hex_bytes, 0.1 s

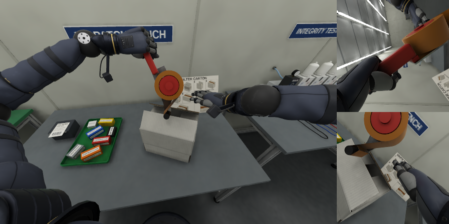R 150 319 344, -6 97 23, -33 -23 91, 30, tips 55 104 75, 26 143 97, 4 153 102, -17 144 98, -39 121 88. L -51 119 491, 55 34 76, -83 34 45, 0, tips 36 -62 103, 19 -35 73, 5 -34 71, -9 -30 67, -21 -29 64. Base. Head 16 42. Camera 1413, 0 67 74, 100 0 0

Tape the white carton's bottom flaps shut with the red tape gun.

8FA86887F7DD7FF83FB1980080080080080080080080080080080080080080080079C87A7B387D7928C6FFF8008008008008008008157FF800800800800800800800800800800800800
